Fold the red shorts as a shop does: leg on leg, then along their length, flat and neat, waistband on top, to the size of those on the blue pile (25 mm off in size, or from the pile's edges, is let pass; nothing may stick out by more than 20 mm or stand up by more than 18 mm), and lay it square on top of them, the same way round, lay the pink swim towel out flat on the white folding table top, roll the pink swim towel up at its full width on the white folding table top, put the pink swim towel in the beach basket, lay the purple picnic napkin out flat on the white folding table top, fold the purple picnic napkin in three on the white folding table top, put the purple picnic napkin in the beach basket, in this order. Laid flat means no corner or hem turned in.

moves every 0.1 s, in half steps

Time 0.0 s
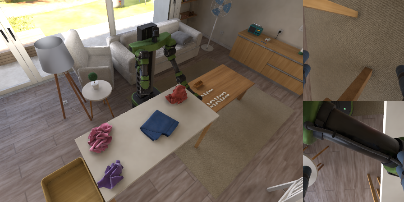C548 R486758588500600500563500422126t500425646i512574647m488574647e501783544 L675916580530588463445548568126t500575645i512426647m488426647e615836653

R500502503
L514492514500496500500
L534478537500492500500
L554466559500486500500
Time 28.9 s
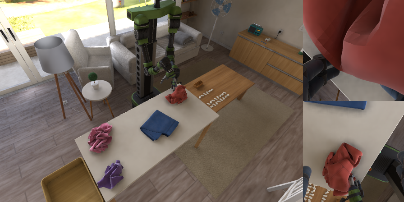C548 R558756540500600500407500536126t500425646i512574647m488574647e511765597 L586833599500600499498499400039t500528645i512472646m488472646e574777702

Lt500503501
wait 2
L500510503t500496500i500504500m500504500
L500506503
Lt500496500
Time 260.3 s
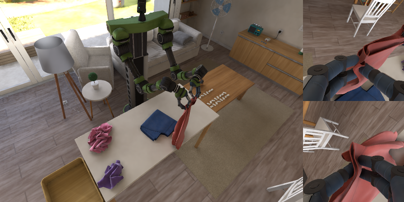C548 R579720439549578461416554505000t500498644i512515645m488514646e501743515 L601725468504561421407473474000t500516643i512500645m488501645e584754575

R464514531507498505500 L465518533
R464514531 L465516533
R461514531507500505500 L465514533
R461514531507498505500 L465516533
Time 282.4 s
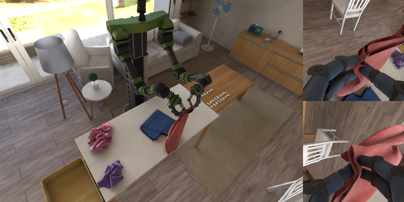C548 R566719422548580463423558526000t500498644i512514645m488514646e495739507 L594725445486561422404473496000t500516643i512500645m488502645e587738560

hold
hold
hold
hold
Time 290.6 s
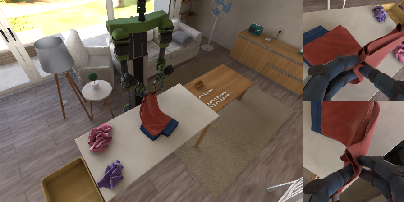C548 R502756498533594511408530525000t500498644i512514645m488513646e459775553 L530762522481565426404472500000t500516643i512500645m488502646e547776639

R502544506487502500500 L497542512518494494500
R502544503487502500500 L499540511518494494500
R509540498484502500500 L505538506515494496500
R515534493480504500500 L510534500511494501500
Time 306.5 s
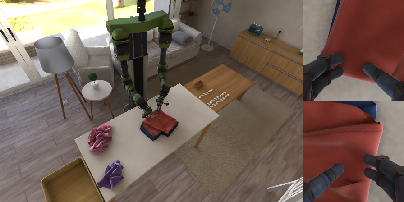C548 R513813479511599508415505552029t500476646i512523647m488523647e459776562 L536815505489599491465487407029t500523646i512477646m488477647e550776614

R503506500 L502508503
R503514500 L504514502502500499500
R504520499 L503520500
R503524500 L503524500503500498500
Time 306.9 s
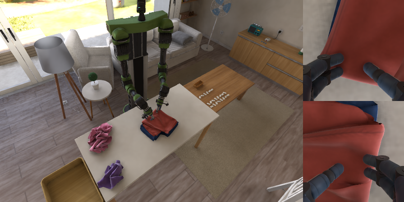C548 R513815478511599508415505552029t500476646i512523647m488523647e459776561 L536816505489599491465488407029t500524646i512477646m488477647e550776614

R503526500 L502526499502500496500
R503526500 L502526499502500496500
R504528499 L502526499502500496500
R504526499 L502526499503500498500
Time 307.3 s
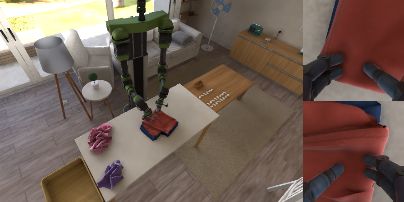C548 R514819478511599508415505552029t500476646i512523647m488523647e459776562 L535820504492599493465490407029t500524646i512477646m488477647e550776613

R504522499 L503524500503500498500
R503514500
hold
hold
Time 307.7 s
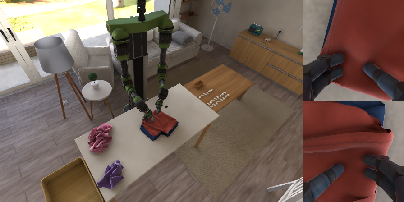C548 R514821477511599508415505552029t500476646i512523647m488523647e459776561 L535823504493600494465492407029t500524646i512478646m488477647e550776612

Li500499501
Ri500501500
hold
R502504503 L502508503m500499500
R501506502 L502512503
R500506500 Li500498501
R498506494
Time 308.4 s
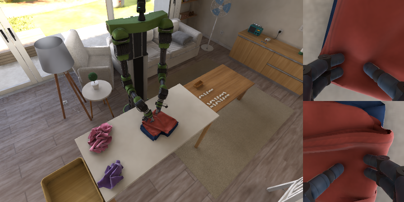C548 R514822477511599508415505552029t500476646i512523646m488523647e459776561 L535823504493600494465492407029t500524646i512478646m488478646e550776612

R495504491 Lm500498501
R494502489
R494502489m500500499 Lt500501500i500497501
R495502491
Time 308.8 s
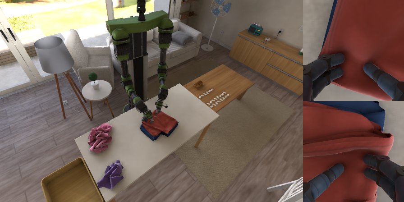C548 R513822476511599508415505552029t500476646i512523646m488523647e459776560 L535823504493600494465492407029t500524646i512478646m488478646e550776612

R495502491
R494502492m500501500
R493502491t500499500 Li500496501
R493502491
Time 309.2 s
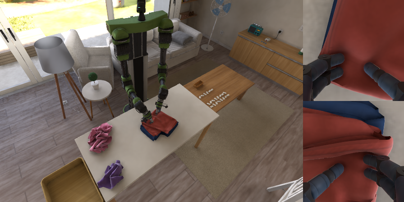C548 R512822474511599508415505552029t500476646i512523646m488523646e460776559 L536823504493600494465492407030t500525645i512478646m488478646e550776612

Lm500498502
Lm500497502
Lt500499500
hold
Ri500502501 Li500496502
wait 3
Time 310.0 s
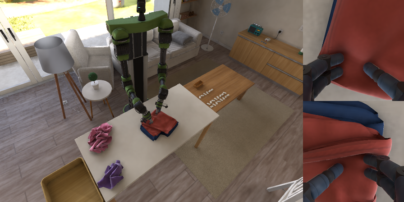C548 R511822473511599508415505552030t500476646i512523647m488523646e460776559 L535823504493600494465492407029t500524645i512477647m488477647e550776612

R501492502t500491499i500511500m500509500
R501480502t500487499i500514499m500510500 Li500496501
R501470502t500491500i500515500 Lm500497500
R500466503i500511499
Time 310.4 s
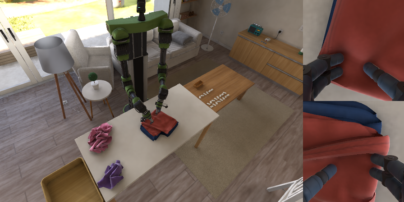C548 R511819473511599508415505552051t500465645i512535646m488532646e460776558 L535823504493600494465492407030t500524645i512477647m488477647e550776612

R492466506500502503500i500507500 Lt500501500
R485470510498506504500t500501500i500499500 Lm500498501
R476472514499510506500i500495500
R471474515498512507500i500494500
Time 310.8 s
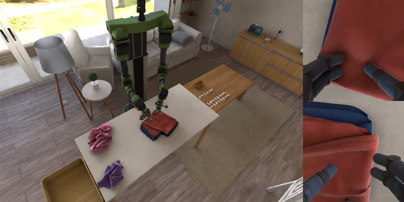C548 R508814474509599507417504555052t500466645i512536646m488533646e459776560 L535823504493600494465492407030t500524645i512477647m488477646e550776612

R471476515498514507500
R473478514498512507500
R482484509
hold
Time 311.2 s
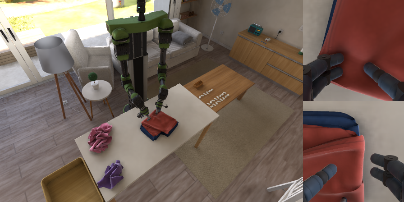C548 R503810476507600506420502560050t500466645i512534646m488533646e458776563 L535823504493600494465492407030t500524645i512477647m488477646e550776612

R498498504
hold
Li500496501
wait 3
R504500502 Lt500499500
hold
hold
R502510506494502499500t500505500i500495500m500496500
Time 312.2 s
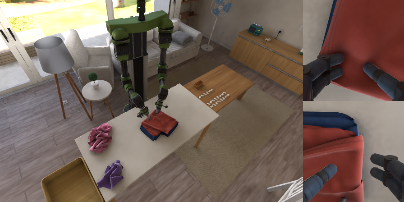C548 R503810476507600506420502560050t500466645i512534646m488533646e458776563 L535823504493600494465492407030t500524645i512477647m488477646e550776612

R501520507492502499500
R500530510486502498500t500505500m500496500
R500532510486500498500t500505500i500495500m500496500 Lt500501500
R500534513486500498500i500495500m500496500 Lm500498501
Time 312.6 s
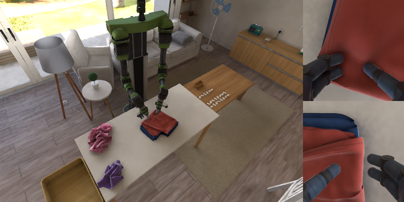C548 R503814477508600499420507560039t500472645i512528646m488528646e456777567 L535823504493600494465492407030t500524645i512477647m488477646e550776612

R499532511486500498500t500503499i500497500m500498500
R500534510t500512496i500491498m500491498
R502534506t500503500i500498500m500499500
R502534503t500508499i500494499m500494499
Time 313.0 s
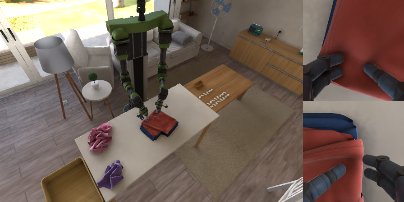C548 R503819477508599494421511560026t500479644i512522646m488523645e454777572 L535823504493600494465492407030t500524645i512477647m488477646e550776612

R502534503t500494502i500503501m500502501
hold
R502514503
Lt500500501
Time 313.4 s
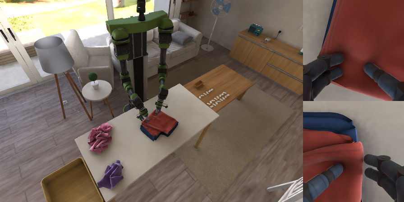C548 R503823477509599493421511560032t500475645i512524646m488524646e453777573 L535823504493600494465492407030t500524645i512477647m488477647e550776612

hold
R502502503
hold
R502504503
R504506502
R504508502t500499501
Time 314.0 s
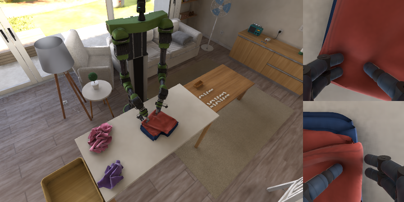C548 R503823478509599493421511560033t500475645i512525646m488524646e453777573 L535823504493600494465492407030t500524646i512477647m488477647e550776612

Lt500500499
hold
Rt500498500
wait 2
Rt500504500i500496500m500496500
hold
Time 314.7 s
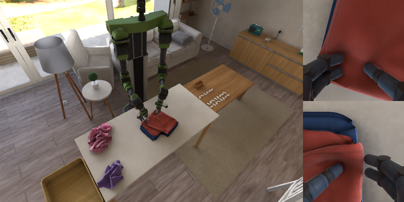C548 R503824477509599493421511560030t500476645i512523646m488523646e453777573 L535823504493600494465492407030t500524645i512477647m488477647e550776612

Rt500504500i500495500m500496500
Rt500505500i500495500m500496500
Rt500505500i500495500m500496500
Rt500505500i500495500m500496500
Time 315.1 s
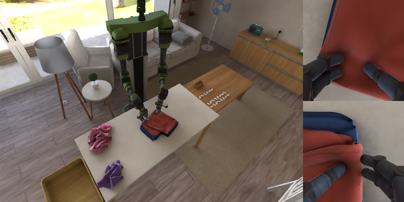C548 R503824477509599493421511560022t500479646i512518647m488518646e453777573 L535823504493600494465492407030t500524645i512477647m488477647e550776612

Rt500505500i500495500m500496500
Rt500506500i500495500m500496500 Lm500498502
Ri500495500m500496500
Rt500501499i500495500m500496500
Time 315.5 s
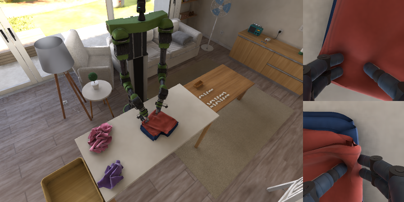C548 R503824477509599493421511560015t500482646i512514647m488515646e453777573 L535823504493600494465492407030t500524645i512477647m488477647e550776612

Ri500494500m500495500 Lm500498501
Ri500494499m500495500 Lt500500501
Ri500494500m500495500
Rt500501500i500493499m500495500
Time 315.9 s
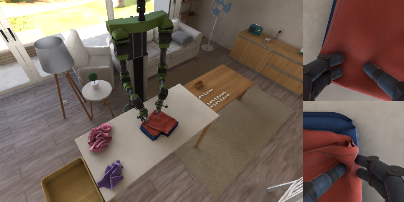C548 R503824477509599493421511560013t500480646i512510648m488511647e453777573 L535823504493600494465492407030t500524646i512477647m488477647e550776612

Rm500494500
Ri500492499m500494499
Rt500501500m500493499 Lm500497500
Ri500493499m500493499
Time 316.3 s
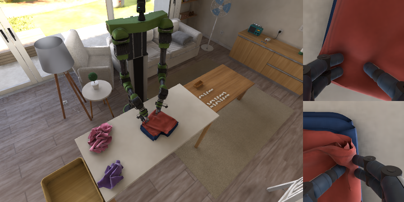C548 R503824478509599493421511560010t500479646i512506648m488507648e453777573 L535823504493600494465492407030t500524646i512477647m488477647e550776612

Ri500497498m500493499 Lt500500499
Rt500509497i500491496m500493497
R503500500t500522491i500482491m500484491
R503496500t500533483i500474485m500475485
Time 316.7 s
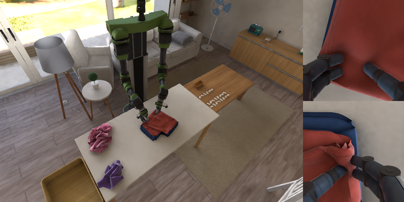C548 R503823477509599493421511560003t500483645i512503647m488504647e453777573 L535823504493600494465492407030t500524645i512477647m488477646e550776612

R502494499t500532482i500473484m500475484
R500494500i500474484m500476485
R498496497 Lm500498501
R493498495t500529484
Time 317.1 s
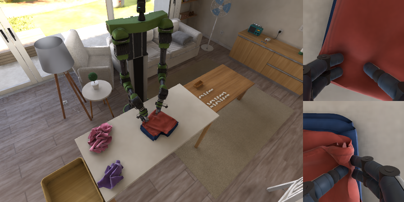C548 R502822477509599494421511560001t500485644i512502646m488503646e454777573 L535823504493600494465492407030t500524645i512477647m488477646e550776612

R492498493
R489500493
R489498493 Li500497502
R489500493
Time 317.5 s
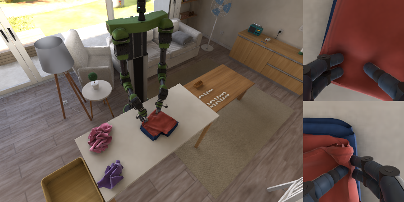C548 R501822476509599494421511560001t500485644i512502646m488503646e454777572 L535823504493600494465492407030t500524645i512477647m488478646e550776612

hold
R496500495 Lm500496501
Lt500500501i500496501
hold
hold
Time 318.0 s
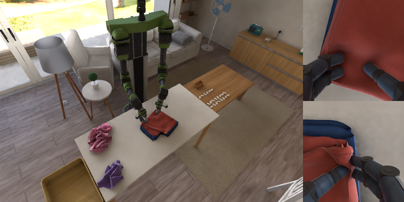C548 R500822475509599494420511560001t500485644i512502646m488503646e454777572 L535823503493600494465492407029t500524646i512477647m488478647e550776612

Lm500495502
hold
R498500497 Li500496501m500494502
R495500497
R492500496 Lt500500499
R492500496
R491500495 Lm500493501
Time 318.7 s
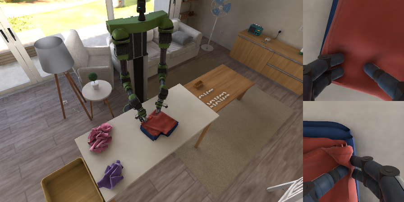C548 R499822475509599494420511560001t500485644i512502646m488503646e454777572 L535823503493600494465492407029t500524645i512477647m488478647e550776612

R491500495 Li500495501
R491500495
R491500495 Lm500493502
R491500495 Lm500493502
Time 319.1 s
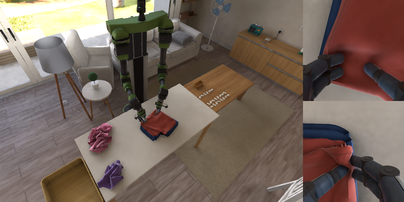C548 R498822475509599494420511560001t500485644i512502646m488503646e454777572 L535823503493600494465491407030t500524645i512478646m488478646e550776612

hold
Lm500493502
hold
Li500494501m500492502
Lt500499501
R499500498t500528484i500476485m500478486
R500502497t500519490i500487491m500488492
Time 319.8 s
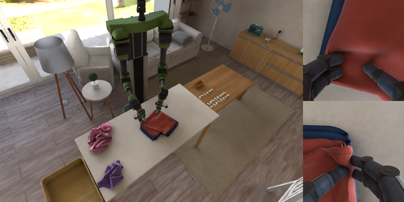C548 R497822474509599494420511560001t500485644i512502646m488503646e454777572 L535823503493600494465491407030t500524646i512477646m488477646e550776612

R503504498t500504498i500506498m500507498
Rt500493502i500519500m500518501
R502504499t500491502i500520500m500519501
Rt500489503i500518501m500516502 Li500496501
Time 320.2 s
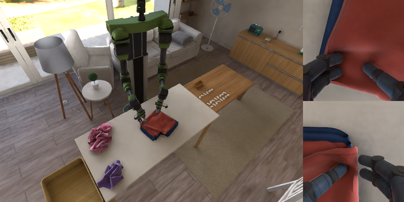C548 R497823474509599494421511560022t500479645i512519646m488519646e454777572 L535823503493600494465492407030t500523646i512476646m488476647e550776612

Rt500495501i500507500m500507500 Lt500501499
Ri500501500m500501500
Rt500501500
Lt500501500i500497502
Lt500501500m500494501
hold
Lt500502500i500496501
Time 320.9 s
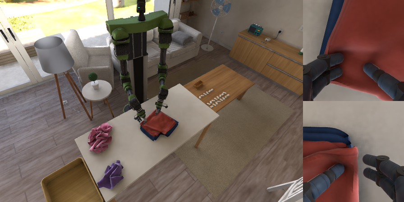C548 R497823474509599493421511560028t500477646i512522646m488522646e454777572 L535823503493600494465492407030t500524645i512477647m488476647e550776612

R504494502 L502504506
R504486502 L502494506t500502501
R504478502 L502486506t500502501
R502476503 L504478505t500501501
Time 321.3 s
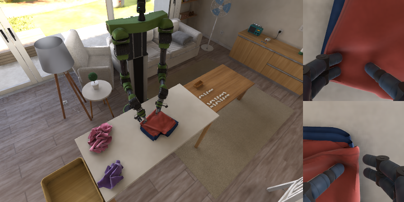C548 R497820474509599493421511560028t500477646i512522646m488522646e454777571 L535822504493600494465492407035t500526646i512474648m488473647e550776612

R501474504 L504474505t500499500
R501474504 L502472503i500501500
R502474503 L502472503i500503499m500503500
R502474503 L504472502m500505499
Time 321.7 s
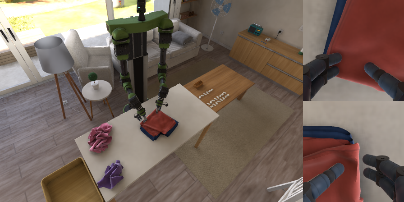C548 R497817474509599493421511560028t500477646i512522646m488522646e454777571 L536818504493600494465492407036t500525646i512474648m488471648e550776612

R503462488501498502500 L521464507502496499500
R505448468502496503500 L547450511503488498500
R506432447504494505500 L572438517505482496500
R509424437503494508500 L587432520505478496500
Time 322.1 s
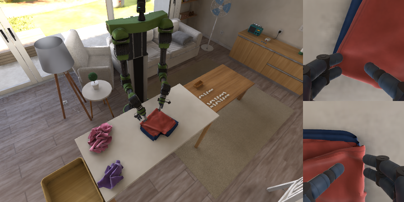C548 R497807468507600495419509558028t500477646i512522646m488522646e456777565 L543809505494600495471493405032t500525646i512476647m488475647e551776612

R508422433503494508500 L591430522505476496500
R508420433503492508500 L593428524505474496500
R510420431505492506500 L591426525505474496500
R510418431505492506500 L591426525506476495500
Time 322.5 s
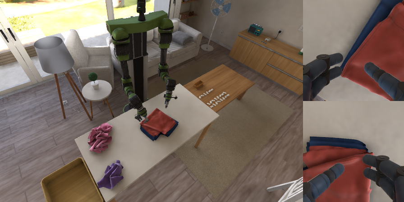C548 R498796458504600497417505555028t500477646i512522646m488522646e462774549 L555798508496600496483495402032t500525646i512476647m488475647e552775610

R508420430505492506500 L591428525506476495500
R508420430503492508500 L593430524506476495500
R505436445 L575444520505480496500
R505460468 L548466513
